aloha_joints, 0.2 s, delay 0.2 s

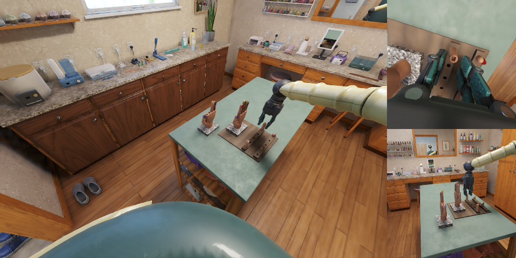R joints 104 4 58 68 -63 -67 -120, 869 122 97, 0 2 -100, -11 -99 -2, 34. Torso joints 655. Base. Camera 112 51 685, 54 45 -72, 64 -77 0
[1.820, 0.074, 1.007, 1.186, -1.093, -1.174, -2.086, 0.30, 0.655, 0.000, 0.000, 0.000]

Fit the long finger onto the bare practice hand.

[1.801, 0.066, 0.994, 1.177, -1.098, -1.153, -2.087, 0.30, 0.655, 0.000, 0.000, 0.000]
